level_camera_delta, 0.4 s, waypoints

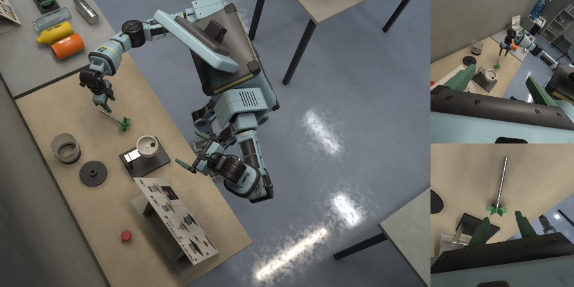R -327 1675 935, 26 97 -5, 15 1 99, 55. L 28 1328 582, -70 45 56, 53 -22 82, 110. Base. Camera 1836, 8 91 41, 100 -9 0

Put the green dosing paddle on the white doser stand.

R457557525489542466500 L500500500
